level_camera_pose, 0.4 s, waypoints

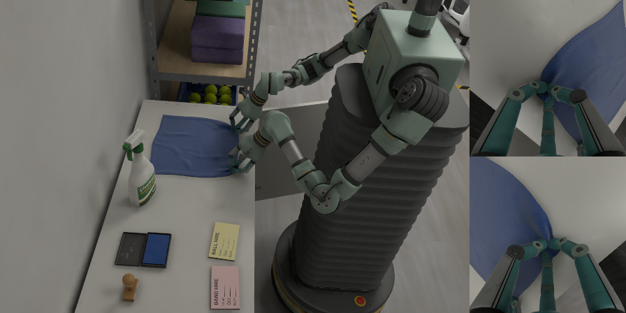R 71 1051 1256, -43 90 2, 90 43 -4, 4, tips 0 -9 148, 10 4 147, -8 4 147. L 63 1051 1048, -51 86 2, -86 -51 3, 3, tips 0 7 147, 9 -4 147, -11 -5 146. Camera 1929, 4 69 72, 100 -6 0
R518763564457590502590543496004t500500500i500500500m500500500 L516763512449586502414449503003t500500500i500500500m500500500

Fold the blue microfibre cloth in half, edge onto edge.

R520749564452587496587549500024t500526483i471485477m528485477 L518749512447584506416446506024t500475483i472515478m528515479
